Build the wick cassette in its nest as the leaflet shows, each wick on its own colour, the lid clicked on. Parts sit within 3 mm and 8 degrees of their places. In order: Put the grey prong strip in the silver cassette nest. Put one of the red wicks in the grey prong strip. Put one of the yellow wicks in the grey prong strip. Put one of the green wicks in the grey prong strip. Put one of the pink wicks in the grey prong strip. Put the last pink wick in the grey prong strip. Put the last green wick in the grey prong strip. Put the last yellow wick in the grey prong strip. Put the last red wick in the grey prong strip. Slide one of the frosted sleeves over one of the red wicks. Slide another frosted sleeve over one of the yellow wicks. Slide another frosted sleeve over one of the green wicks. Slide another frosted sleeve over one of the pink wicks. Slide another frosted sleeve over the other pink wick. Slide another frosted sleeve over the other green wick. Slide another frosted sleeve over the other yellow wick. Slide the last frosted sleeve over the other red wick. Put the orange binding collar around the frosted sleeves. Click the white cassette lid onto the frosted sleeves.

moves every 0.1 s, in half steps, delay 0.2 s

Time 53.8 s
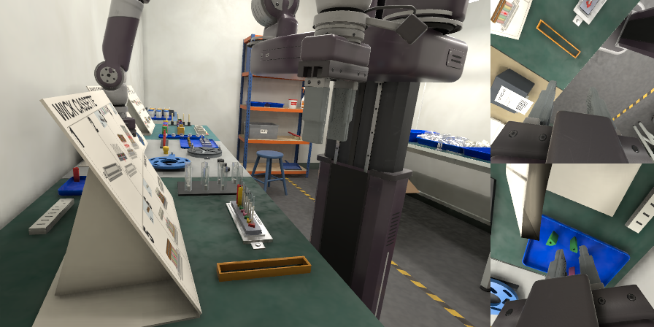C514 R415557431500600500436500423024e440434439 L527517353500600500575500566050e538391361

hold
hold
hold
R502498499
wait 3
R504504498
R504508498500500500503
R504514498
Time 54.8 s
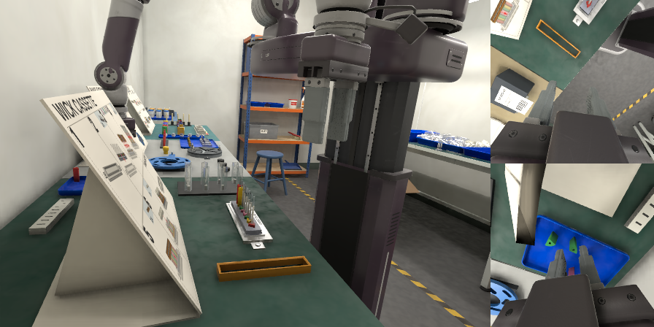C514 R415557431500600500436500423024e440435438 L527517353500600500575500566050e538391361

R501518497500500500497
R502520499
R503520501
R503514501
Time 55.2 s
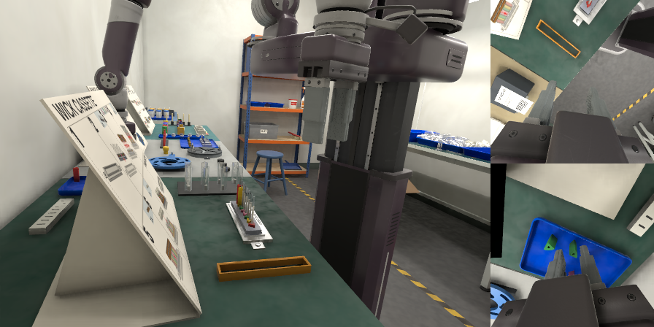C514 R415560431500600500436500423022e439439438 L527517353500600500575500566050e538391361

R503510501
hold
hold
hold
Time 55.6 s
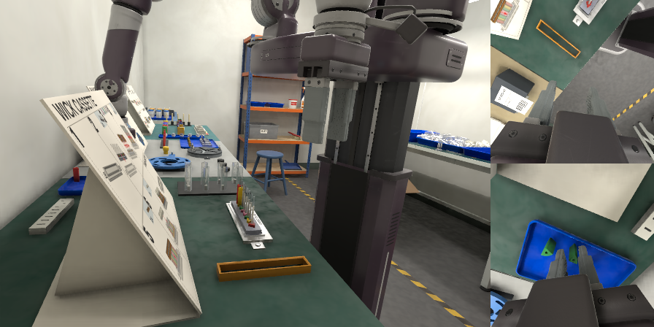C514 R415564431500600500436500423022e439441438 L527517353500600500575500566050e538391361

R502498499500500500496
hold
R503498501500500500496
hold
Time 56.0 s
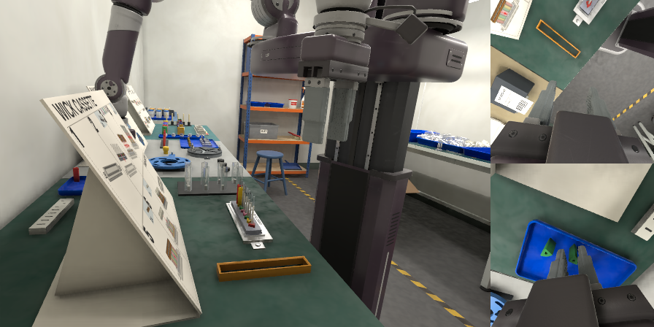C514 R415564431500600500436500423018e439441438 L527517353500600500575500566050e538391361

R503498501500500500496
hold
R500498500500500500496
hold
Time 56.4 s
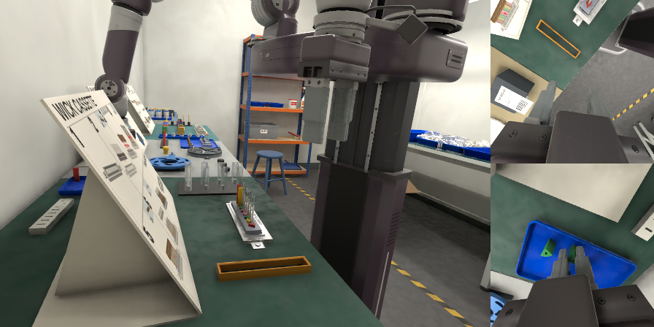C514 R415564431501600500436500423014e439441438 L527517353500600500575500566050e538391361

hold
hold
R503486501
R503470501
R502446499
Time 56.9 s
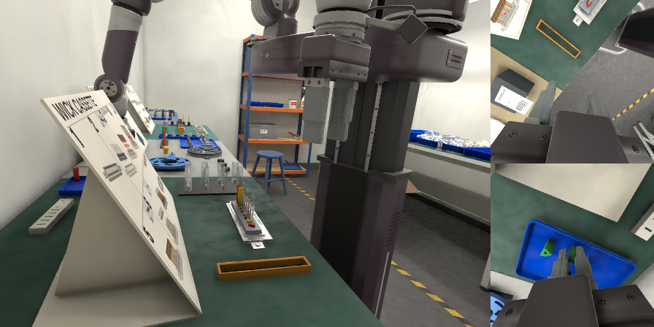C514 R415563431501600500436500423013e439440438 L527517353500600500575500566050e538391361

R508428503500500500500
R527426518500506500500
R551436535500512500500
R569450542500516500500
